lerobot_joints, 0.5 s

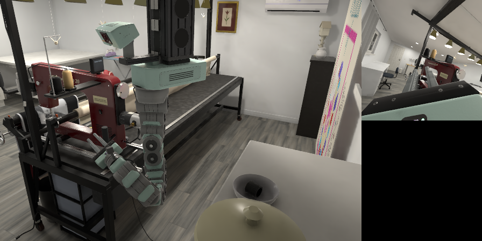R joints -47 3 -4 32 -137 -34 3, 387 -66 399, 8 -96 25, -85 7 53, 24. Torso joints 590. Base. Camera 772 960 928, -61 -69 -39, -76 65 1
{"j1.pos": -46.6, "j2.pos": 3.3, "j3.pos": -3.5, "j4.pos": 31.5, "j5.pos": -136.6, "j6.pos": -34.3, "j7.pos": 2.6, "grip.pos": 22, "t1.pos": 589.8, "forward.pos": 0.0, "left.pos": 0.0, "turn_left.pos": 0.0}

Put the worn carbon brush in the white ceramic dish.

{"j1.pos": -17.1, "j2.pos": -0.7, "j3.pos": -1.1, "j4.pos": 31.1, "j5.pos": -130.8, "j6.pos": -37.0, "j7.pos": -2.3, "grip.pos": 22, "t1.pos": 590.1, "forward.pos": 0.0, "left.pos": 0.0, "turn_left.pos": 0.0}
